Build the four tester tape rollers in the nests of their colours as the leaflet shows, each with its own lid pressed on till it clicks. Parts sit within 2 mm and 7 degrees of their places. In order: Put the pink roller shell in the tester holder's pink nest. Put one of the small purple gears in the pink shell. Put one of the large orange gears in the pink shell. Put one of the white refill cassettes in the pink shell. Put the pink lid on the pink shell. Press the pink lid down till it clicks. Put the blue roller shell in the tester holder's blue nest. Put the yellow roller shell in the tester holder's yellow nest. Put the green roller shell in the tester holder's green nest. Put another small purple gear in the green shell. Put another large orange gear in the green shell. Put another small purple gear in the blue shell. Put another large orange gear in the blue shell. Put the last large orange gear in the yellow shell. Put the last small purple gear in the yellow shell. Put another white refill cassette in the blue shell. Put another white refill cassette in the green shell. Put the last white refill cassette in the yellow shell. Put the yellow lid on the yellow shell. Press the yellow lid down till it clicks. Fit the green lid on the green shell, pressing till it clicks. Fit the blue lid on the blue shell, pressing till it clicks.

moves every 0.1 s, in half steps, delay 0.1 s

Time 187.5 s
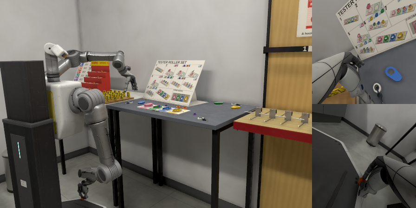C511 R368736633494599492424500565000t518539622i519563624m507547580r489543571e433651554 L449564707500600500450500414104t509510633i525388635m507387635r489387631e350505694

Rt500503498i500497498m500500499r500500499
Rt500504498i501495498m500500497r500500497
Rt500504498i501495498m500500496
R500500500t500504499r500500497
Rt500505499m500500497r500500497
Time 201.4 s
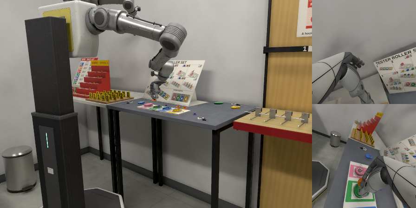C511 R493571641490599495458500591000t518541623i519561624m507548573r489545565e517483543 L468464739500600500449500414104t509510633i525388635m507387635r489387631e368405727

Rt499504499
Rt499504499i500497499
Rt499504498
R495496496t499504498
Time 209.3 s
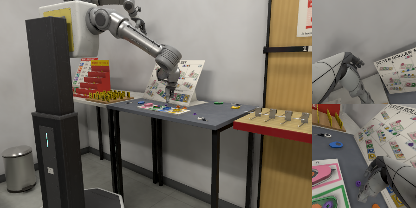C511 R514582666488599500503500600015t516529623i518573624m507547580r489544571e512507557 L469464740500600500449500414104t509510633i525388635m507387635r489387631e368405727

hold
hold
R493504497
R488512497
R483520497
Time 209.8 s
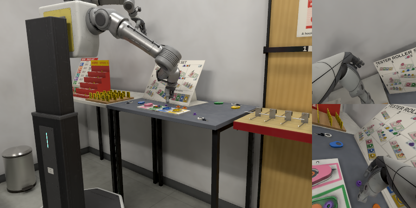C511 R514583666488599500503500600015t516529623i518573624m507547580r489544571e512507557 L469465740500600500449500414104t509510633i525388635m507387635r489387631e368405727

R483522500
R488520501
R494514499
R497508500
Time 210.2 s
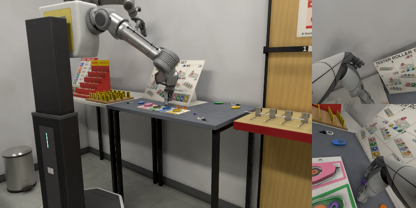C511 R511587666488599500503500600015t516529623i518573624m507547580r489544571e509511557 L468464740500600500449500414104t509510633i525388635m507387635r489387631e368405727

R497504500
hold
hold
R496500498500502500500t501504500i500497500
Rt501506500i500495500
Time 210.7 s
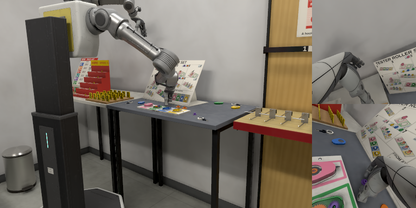C511 R511588666488599500503500600014t516529623i518573624m507547580r489544571e509511558 L468464740500600500449500414104t509510633i525388635m507387635r489387631e368405727

hold
Rt501506500i501495500
Rt501506500i501495500
Rt501506500
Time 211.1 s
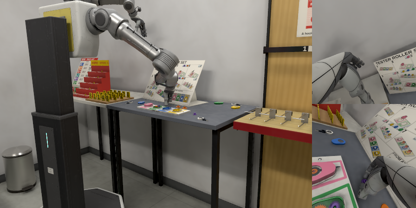C511 R511588666488599500504500600005t517536623i518567624m507547580r489544571e508512557 L468465740500600500449500414104t509510633i525388635m507387635r489387631e368405727

Rt501506500i500495500
Rt501505500i500496500
R497498500t501505500i500496501
R499494498i501496501
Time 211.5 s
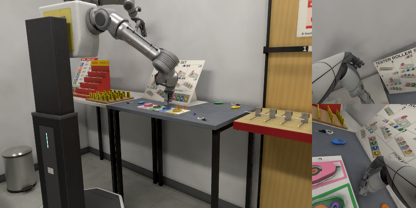C511 R511588666488599500504500600000t518543623i519562623m507546580r489544571e508512557 L469465740500600500449500414104t509510633i525388635m507387635r489387631e368405727

R499486498i500495500
R497478500i500497500
R496472501t500504499i500496498m500501499
R497470500t501508497i501494496m500500497r500500497
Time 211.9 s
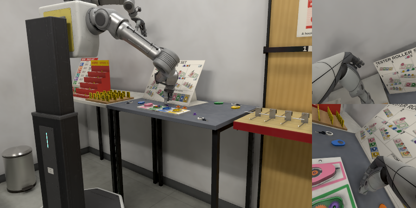C511 R511585666488599500504500600000t519545623i519559625m507547580r489544571e509511557 L469465740500600500449500414104t509510633i525388635m507387635r489387631e368405727

R497472500t501509496i502491495m500500496
R497480500t501508497i502492496r500500497
R497488500t501508497m500500497r500500497
Rt501508497m500500497r500500497
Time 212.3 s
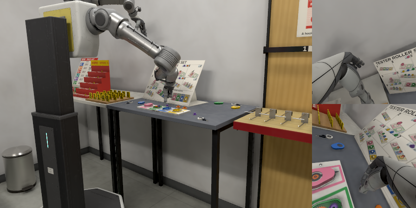C511 R511581666488599500504500600000t519547622i520558624m507547576r489544568e510508556 L468464740500600500449500414104t509510633i525388635m507387635r489387631e368405727

Rt501508497m500500497r500500497
Rt501508497m500500497r500501497
Rt501507497m500500497r500501497
Rt500505497i500494496r500500499
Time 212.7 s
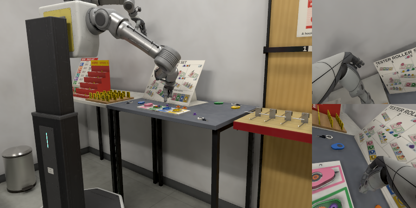C511 R511581666488599500504500600000t519547622i520558624m507547572r489544564e511508556 L469465740500600500449500414104t509510633i525388635m507387635r489387631e368405727

R497496500t499496499i499502498m500500503r500499503
R497492500t497485501i498511500m500500507r500499506
R497488500t497483501i498514501m500500505r500499506
R497484500t498487500r500500505
